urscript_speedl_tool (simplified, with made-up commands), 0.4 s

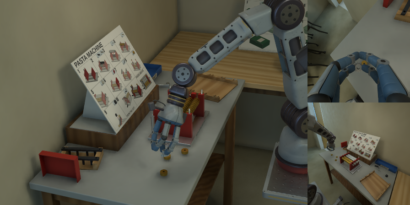R -18 867 1334, -35 83 -43, -41 27 87, 0, tips 18 -4 146, 18 7 146, -18 14 146, -18 -16 146. Base. Camera 976, -2 46 89, 100 5 0

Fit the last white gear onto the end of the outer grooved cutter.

speedl(in_tool([-0.064, 0.128, -0.192, 0.23, 0.11, 0.63]), a=5)
rq_move(255)
set_thumb([0.000, 0.008, -0.004])
set_index([0.000, -0.010, -0.008])
set_middle([0.000, -0.011, -0.008])
set_ring([0.000, 0.011, -0.008])
set_base([0.000, 0.000, 0.000])
